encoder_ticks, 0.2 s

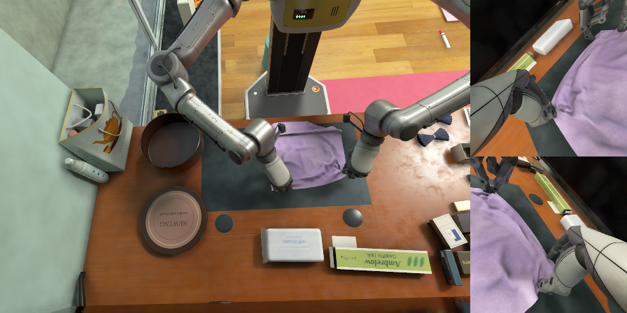R joints 59 56 -62 92 -114 50 -160, 658 -163 16, 0 0 -100, 86 51 0, 29, tips 13 19 134, 16 83 135, 6 47 80, -11 44 72. L joints 80 49 -87 99 -126 51 -116, 633 70 16, 0 -1 -100, -95 33 -1, 0, tips 17 -44 134, 19 -53 135, 7 -49 68, -11 -47 60. Torso joints 608. Camera 882 -266 856, -36 -5 -93, 3 100 -7
2725,2685,1338,3097,753,2615,233,29,13,19,134,16,83,135,6,47,80,-11,44,72,2962,2601,1056,3174,610,2629,733,0,17,-44,134,19,-53,135,7,-49,68,-11,-47,60,608

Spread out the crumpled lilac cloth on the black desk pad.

2722,2686,1338,3095,754,2612,230,0,15,45,128,19,53,127,7,47,76,-11,43,68,2960,2599,1055,3171,608,2628,732,1,24,-84,111,27,-12,107,7,-48,68,-11,-46,61,608
